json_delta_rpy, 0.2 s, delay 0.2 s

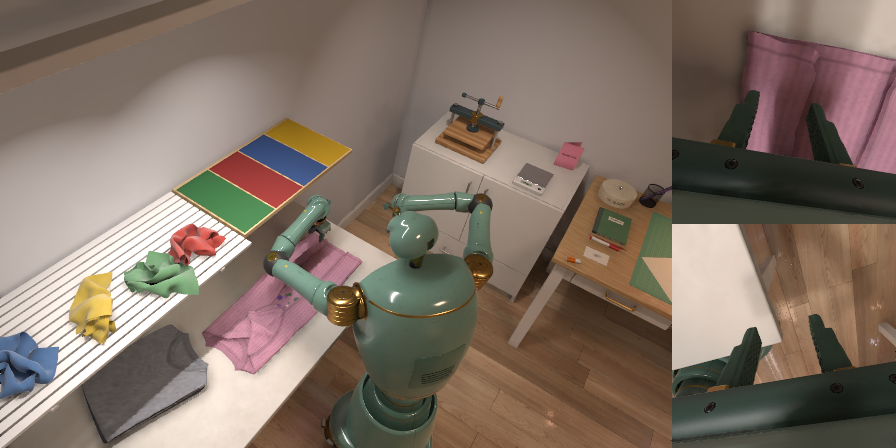R 500 -161 858, -1 0 -100, 50 -86 0, 49. L 614 156 866, 20 -7 -98, -85 -51 -14, 48. Base. Camera -669 651 2302, 65 -29 -70, -34 -94 8

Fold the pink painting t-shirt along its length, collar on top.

{"right": {"position": {"x": -2.3, "y": 32.4, "z": -2.7}, "rotation": {"roll": -0.3, "pitch": 0.1, "yaw": -7.1}}, "left": {"position": {"x": 9.9, "y": -1.7, "z": -4.6}, "rotation": {"roll": 1.4, "pitch": 1.7, "yaw": -6.9}, "grip": 0.46}}
